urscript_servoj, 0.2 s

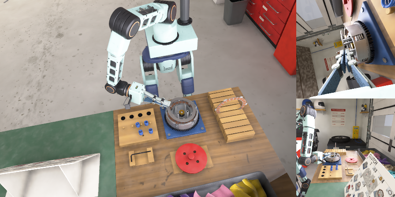R joints 32 62 -21 113 79 99 -88, 425 -75 107, 49 85 -18, -9 -16 -98, 1. Torso joints 430. Base. Camera 1024 -134 903, -63 -2 -77, 13 98 -13
servoj([0.5504, 1.0861, -0.3672, 1.9746, 1.3776, 1.7247, -1.5322])
rq_move(253)
set_torso([0.430])
set_base([0.000, 0.000, 0.0000])

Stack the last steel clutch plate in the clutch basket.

servoj([0.5561, 1.1047, -0.3603, 1.9645, 1.3805, 1.7249, -1.5396])
rq_move(255)
